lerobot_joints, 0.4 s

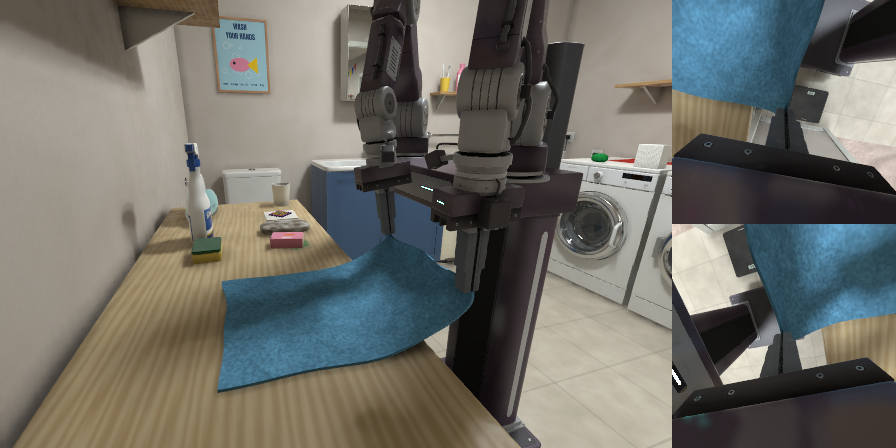R joints -48 28 128 16 28 -55, 222 48 92, -13 4 -99, 99 -2 -14, 2. L joints 38 20 145 1 18 -130, 224 316 91, -5 -4 -100, -100 1 5, 3. Torso joints 644. Camera 543 678 317, -29 -91 -30, -95 30 0
{"right_j1.pos": -48.4, "right_j2.pos": 28.3, "right_j3.pos": 127.9, "right_j4.pos": 16.2, "right_j5.pos": 28.0, "right_j6.pos": -55.1, "right_grip.pos": 2, "left_j1.pos": 38.2, "left_j2.pos": 20.2, "left_j3.pos": 145.4, "left_j4.pos": 0.7, "left_j5.pos": 18.0, "left_j6.pos": -129.6, "left_grip.pos": 3, "t1.pos": 644.1}

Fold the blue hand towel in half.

{"right_j1.pos": -49.7, "right_j2.pos": 26.7, "right_j3.pos": 129.1, "right_j4.pos": 18.3, "right_j5.pos": 29.6, "right_j6.pos": -55.6, "right_grip.pos": 0, "left_j1.pos": 41.0, "left_j2.pos": 18.7, "left_j3.pos": 145.8, "left_j4.pos": 0.4, "left_j5.pos": 21.3, "left_j6.pos": -132.2, "left_grip.pos": 0, "t1.pos": 644.2}
